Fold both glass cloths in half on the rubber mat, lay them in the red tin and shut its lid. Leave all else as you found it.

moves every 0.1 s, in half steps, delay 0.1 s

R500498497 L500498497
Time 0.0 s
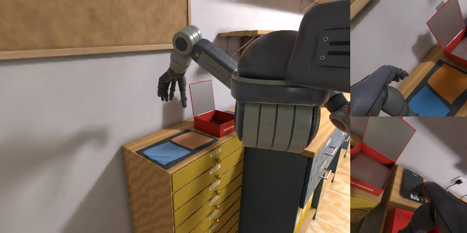C520 R598570483500600500454500589096t515488623i521606624m504606625r487607622l472604602e657571428 L500550435500600500546500411096t515512623i521394624m504394625r487393622l472396602e567544391

R500492497 L500494497
R500478497e498480501 L499480498e498482501
R497462497e498464501 L497462497e498464501
R497452497e500454503 L499452496e498454501
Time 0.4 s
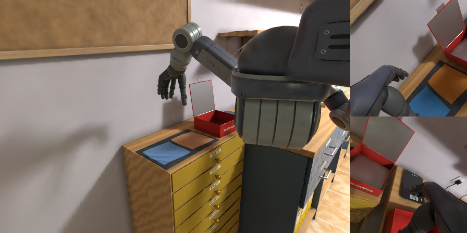C520 R598566483500600499454500589096t515488623i521606624m504606625r487607622l472604602e657569428 L500547435500600500546500411096t515512623i521394624m504394625r487393622l472396602e567543391

R499450496e498454504 L499450496e497454503
R500454497e498456501 L500454497e498458501
R499466498e499464496 L500468497e500466497
R499484498e501480494 L499486496e500482497
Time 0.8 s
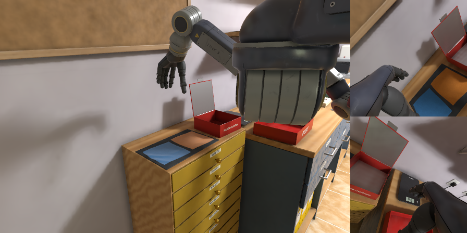C520 R598556483500600500454500589096t515488623i521606624m504606625r487607622l472604602e657559429 L500537435500600500546500411096t515512623i521394624m504394625r487393622l472396602e567533392

hold
hold
hold
hold
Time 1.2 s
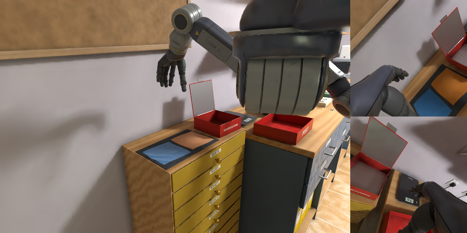C520 R598556483500600500454500589096t515488623i521606624m504606625r487607622l472604602e657557428 L500536435500600500546500411096t515512623i521394624m504394625r487393622l472396602e567530391

hold
B499501509
B496503524
B493505541
L495498494 B490506554
